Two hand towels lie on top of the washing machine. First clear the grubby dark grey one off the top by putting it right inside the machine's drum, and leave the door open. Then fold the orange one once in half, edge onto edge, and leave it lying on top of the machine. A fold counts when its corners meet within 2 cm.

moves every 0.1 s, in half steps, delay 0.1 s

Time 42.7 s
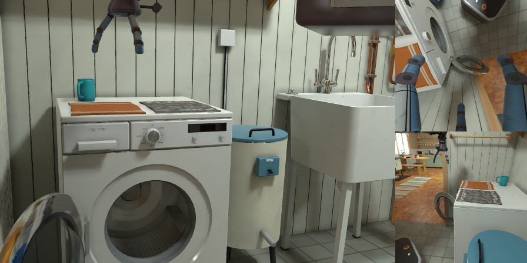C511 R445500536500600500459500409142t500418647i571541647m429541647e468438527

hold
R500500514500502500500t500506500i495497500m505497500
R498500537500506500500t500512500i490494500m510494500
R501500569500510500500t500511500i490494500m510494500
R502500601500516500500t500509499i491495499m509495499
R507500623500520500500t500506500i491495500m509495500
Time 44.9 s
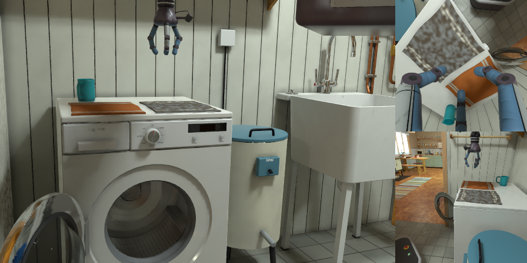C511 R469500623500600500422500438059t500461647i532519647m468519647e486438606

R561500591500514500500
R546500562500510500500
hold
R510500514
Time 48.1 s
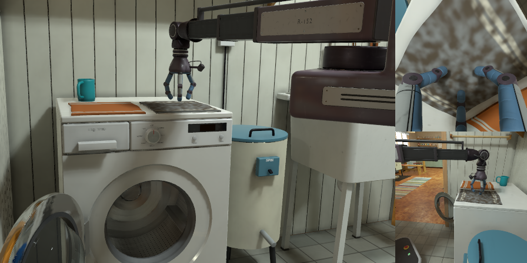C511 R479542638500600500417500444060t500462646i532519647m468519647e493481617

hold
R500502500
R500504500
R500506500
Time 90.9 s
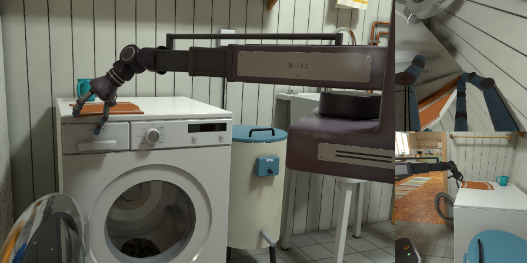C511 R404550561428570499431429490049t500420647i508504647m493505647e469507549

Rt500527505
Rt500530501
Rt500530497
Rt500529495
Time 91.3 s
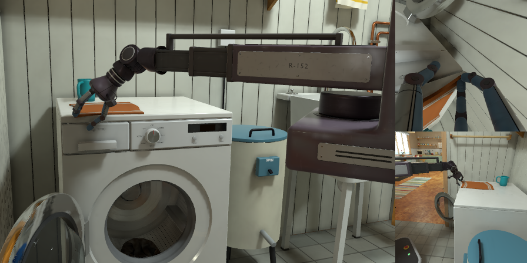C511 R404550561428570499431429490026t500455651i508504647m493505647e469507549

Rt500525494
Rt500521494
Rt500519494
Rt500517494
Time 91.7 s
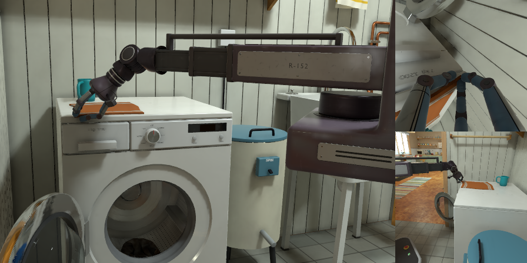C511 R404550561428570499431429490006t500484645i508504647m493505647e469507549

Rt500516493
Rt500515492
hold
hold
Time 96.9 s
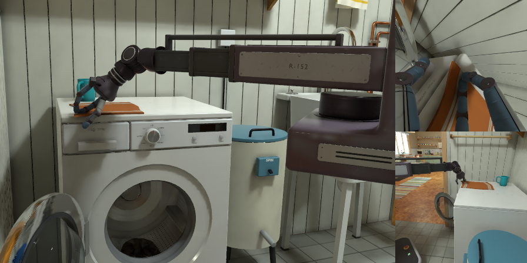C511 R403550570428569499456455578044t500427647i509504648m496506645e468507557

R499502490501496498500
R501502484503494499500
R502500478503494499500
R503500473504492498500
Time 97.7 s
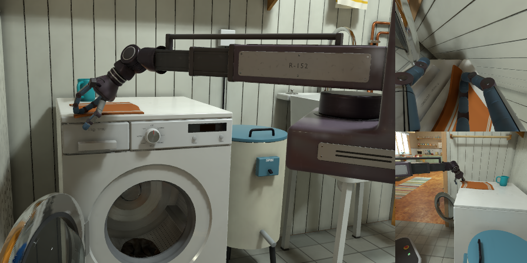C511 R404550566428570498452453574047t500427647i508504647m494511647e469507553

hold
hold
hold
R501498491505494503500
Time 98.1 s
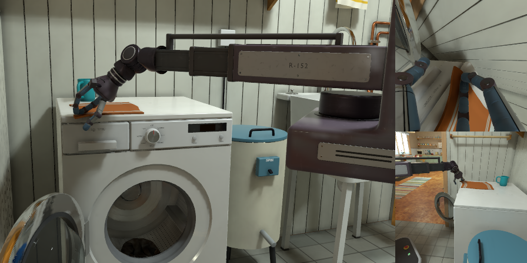C511 R404550564428570498451452573047t500427647i508504647m494511648e469507552

R503496488511488505500
R504496486520480506500
R504496486527474503500
R502498489532470502500
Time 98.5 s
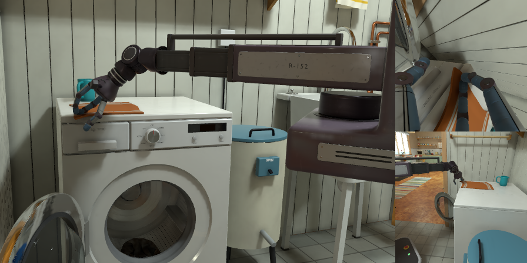C511 R404549563427569498449448568046t500427647i508504647m493508648e470507551

R501500491535468501500
R502500494536468499500
R500500496536468499500
R500502496536466499500
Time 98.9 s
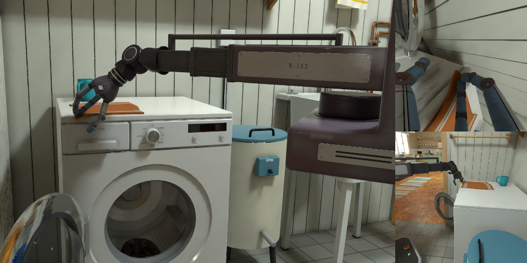C511 R404549562427568498440437549044t500427647i508504647m492505647e471507549

R500502496534466498500
R500502496534466498500
R501502498533468500500
R501502498534468498500
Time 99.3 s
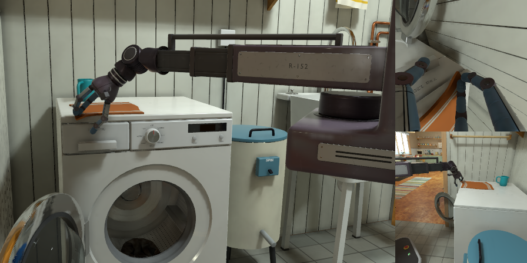C511 R405550561428569498432430521044t500427647i508504647m493505647e470507549

R501502498534468498500
R501502498530472498500
R501502498524476499500
hold
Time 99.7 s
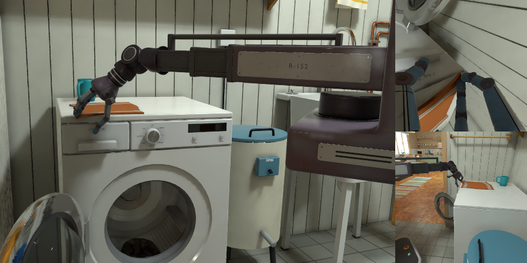C511 R405550561428570499430428497044t500427647i508504647m493505647e470507549

R500500500507492500500
hold
hold
hold
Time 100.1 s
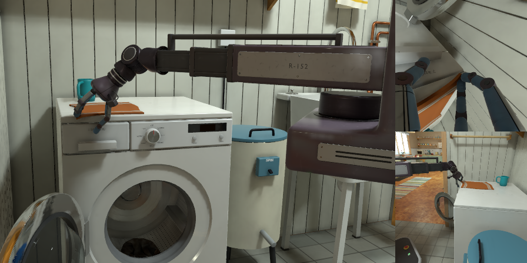C511 R405550561428570498431429490044t500427647i508504647m493505647e470507549

R498500503
R496498507502500501500
hold
hold
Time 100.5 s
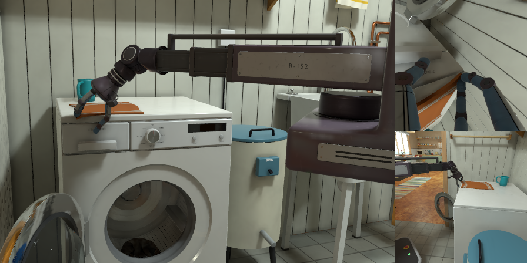C511 R405550561428570498431429490044t500427647i508504647m493505647e470507549

hold
hold
Rt500521502
Rt500527503
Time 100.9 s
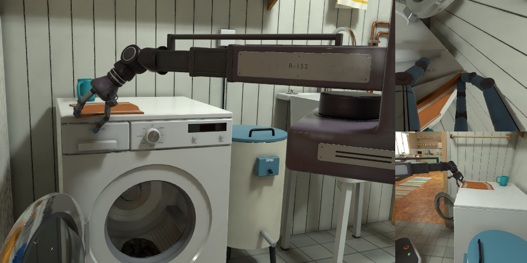C511 R404550561428569499431428490044t500428647i508504647m493505647e470507549

Rt500525502
Rt500526498
Rt500524497
Rt500522496
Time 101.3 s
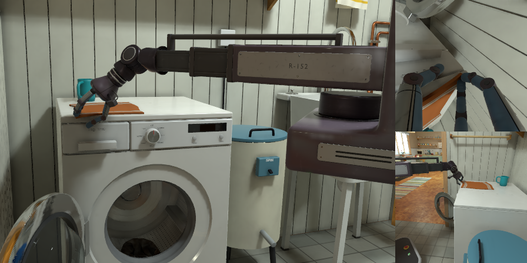C511 R404550561428569499431428490020t500463649i508504647m493505647e470507549

Rt500518496
Rt500517496
Rt500516496
Rt500515495
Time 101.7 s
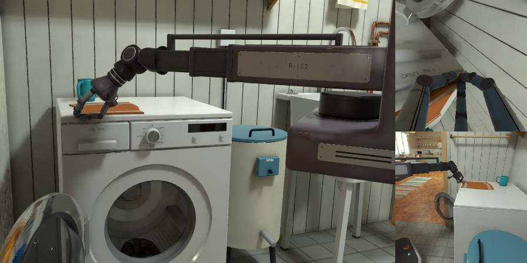C511 R404550561428569499431428490006t500485644i508504647m493505647e470507549

Rt500516493
Rt500517492
Rt500516492
hold
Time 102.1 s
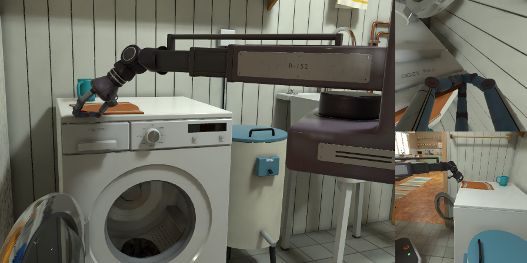C511 R404550561428569499431428490002t500495643i507508647m492508648e470507549

hold
hold
hold
hold
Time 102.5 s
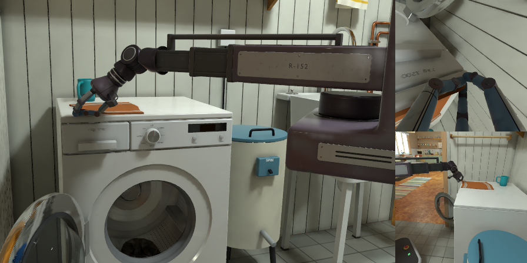C511 R404550562428569499431428490002t500501640i509506648m490510649e470507549

hold
R500492504494504506500
R499484509486508510500
R498474518478516517500
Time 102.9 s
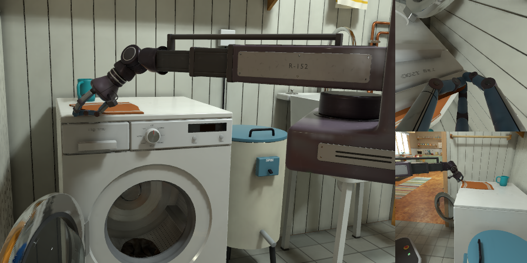C511 R404550562428569499431428490002t500502640i509506648m490510649e470507549

R499468523469520518500
R499468531464524520500
R500470533459526516500
R500476533456528513500
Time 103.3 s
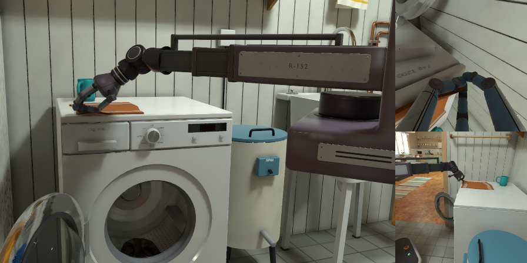C511 R404545565422562496438422507002t500502640i510506648m490510649e473507553

R500480533456528510500
R500482533455526507500
R500484533454526506500
R500486533454524506500
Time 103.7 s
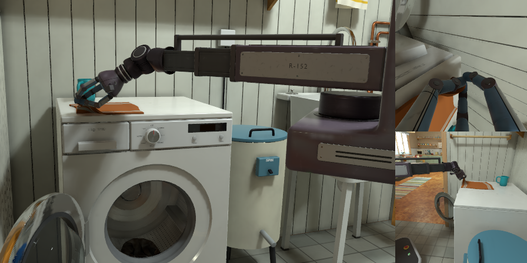C511 R404541570417556494446424537003t500502640i510506648m490510649e475507560

R501488536453524503500
R501490536454524501500
R500494538453524499500
R500496540454524497500
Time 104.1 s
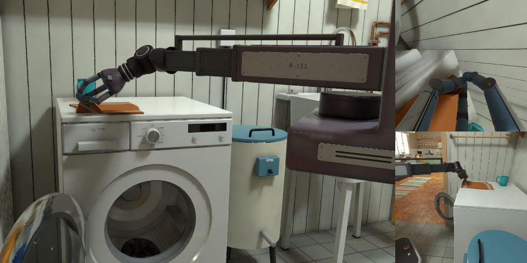C511 R404539576415552492454436562003t500502640i510506648m490510649e476507566

R500498540453524496500
R499500542454524494500
R501502543453522491500
R500504545453522491500
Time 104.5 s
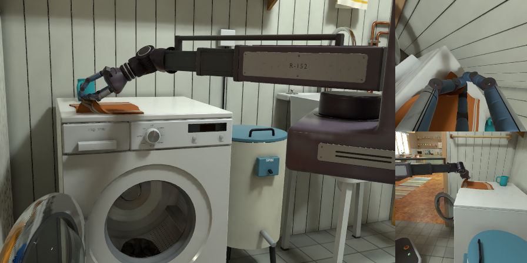C511 R404539581415552490461452579003t500502640i510506648m490510649e475507571

R501506546453522489500
R500506548453524489500
R501508550455524488500
R498506551455524488500
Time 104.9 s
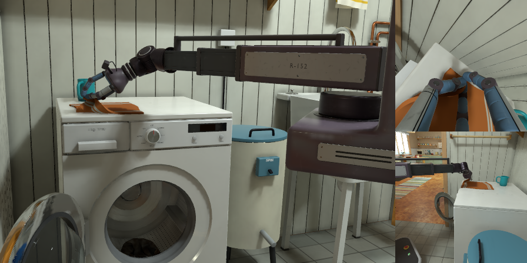C511 R404540588417553486470476592003t500503640i510506648m490510649e474507580

R495506552455524488500
R493506555455526488500
R488504559455528488500
R480504561457528489500
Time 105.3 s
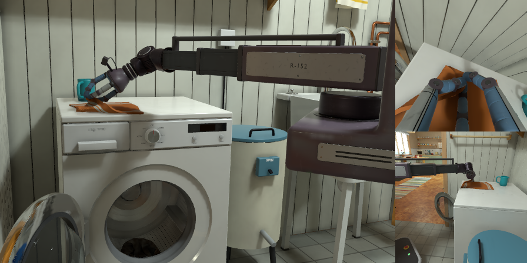C511 R404541596418555484482501598003t500503640i510506648m490510649e472507588

R474502564457528489500
R464500567458528492500
R455498571458530492500
R440498576458530492500
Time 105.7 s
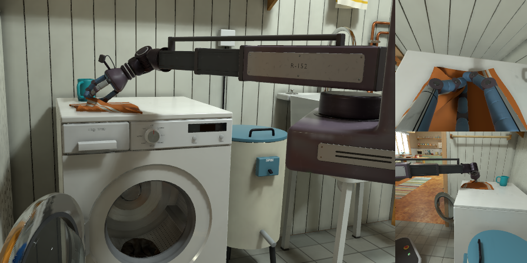C511 R400541606419556483497525597003t500503640i510506648m490510649e468507598

R427498574458530492500
R414502564465526492500
R409508546473520490500
R416510527483514489500
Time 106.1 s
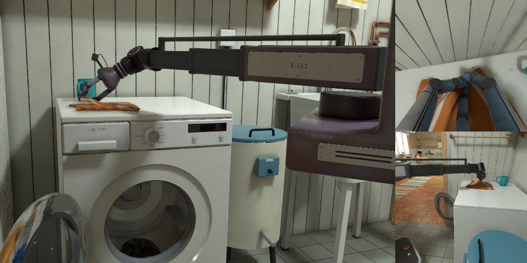C511 R388541618418556484515547587004t500503639i510506648m490511649e454507611

R431510515489508491500
R455506507
hold
hold
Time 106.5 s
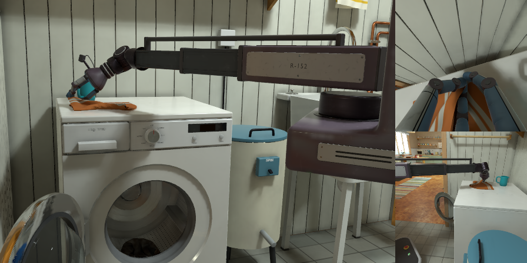C511 R378543621420558484521552583004t500503639i510506648m490511649e445507613

R498500499500502500500
R500500500
hold
hold
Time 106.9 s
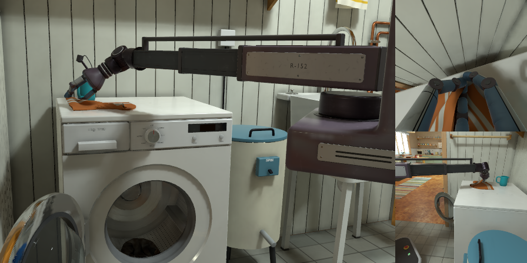C511 R377543621420558484522552583004t500503639i510506648m490511649e444507613

R504502517498500499500
R507502530499500497500
R506502532
R503502521
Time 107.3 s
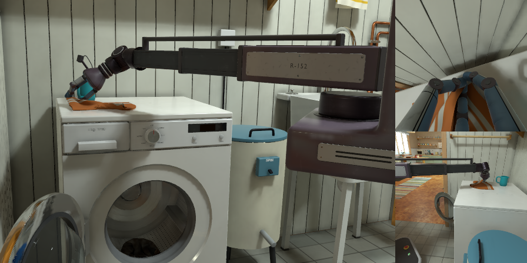C511 R378543623421559485523552582004t500503639i510506648m490511649e445507616

hold
hold
hold
hold
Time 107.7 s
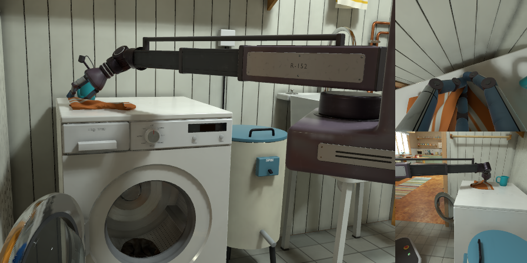C511 R378544625421559484523552582004t500503639i511506648m490511649e445507617

hold
hold
hold
hold
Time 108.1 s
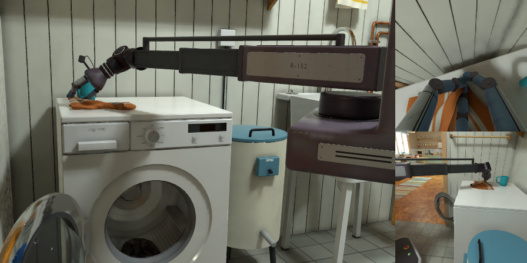C511 R378544625421559485523552582004t500503639i511506648m490511649e445507617

Rt500492506i504502499m496498499
Rt500486504
Rt500488502i502501498m497498498
Rt500489501m500499498
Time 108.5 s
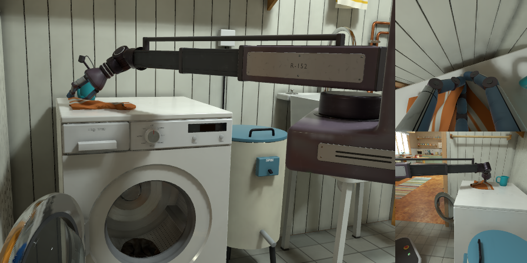C511 R378544625421559485523552582009t500494643i513508647m486509648e445507617

Rt500486503
Rt500484503
Rt500484503
Rt500484501
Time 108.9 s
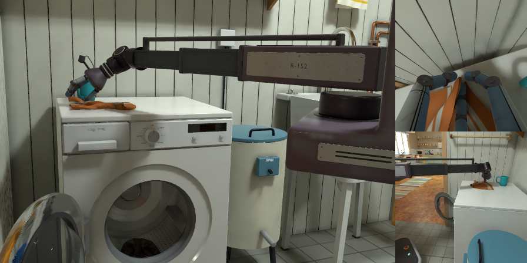C511 R378544625421559485523552582018t500480645i513508646m487508647e444507617

Rt500484501
hold
hold
hold
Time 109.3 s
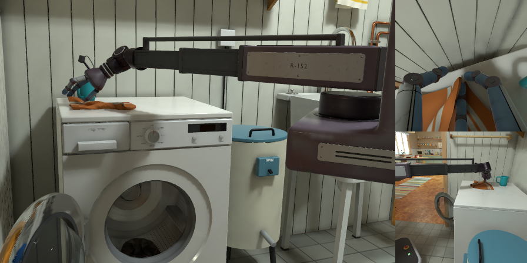C511 R378544625421559485523552582030t500461647i513508646m487508647e444507617

Rt500499500
hold
R500496500
R500484500e499484502
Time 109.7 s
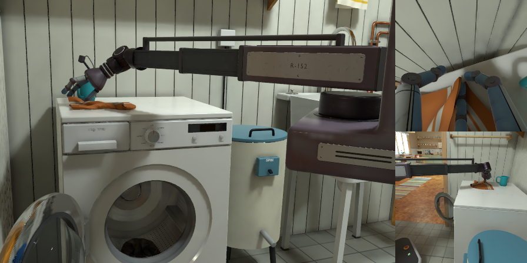C511 R378544625421559485523552582032t500459647i513508646m487508647e444507617

R500466500e499466502
R500446500e502452501
R500430500e503442502
R500426500e504438500
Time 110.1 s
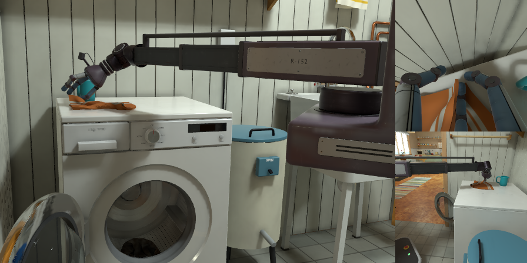C511 R378540625421559484523552582032t500459647i513508646m487508647e444503617

R500426500e503438502
R500428500e503438502
R500430500e502438501
R500438500e497438501
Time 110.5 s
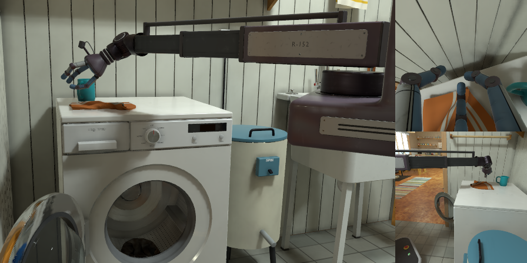C511 R378529625420558484522553582032t500459647i513508646m487508647e445493617

R500454500e496448500
hold
hold
hold
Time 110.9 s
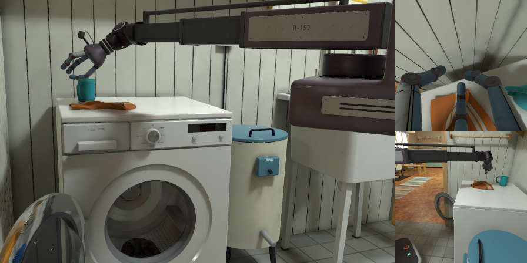C511 R378521625421559485523552582032t500459647i513508646m487508647e444484617

hold
R507504497507496500500
R514508497517490499500
R525512495528484497500
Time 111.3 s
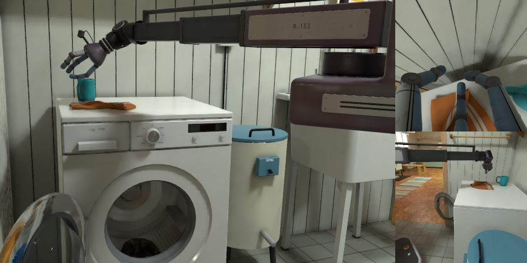C511 R378521625421560485522551583032t500459647i513508646m487508647e445484616

R531516492537478498500
R536518492541476495500
R539520491544472495500
R539520491544472495500
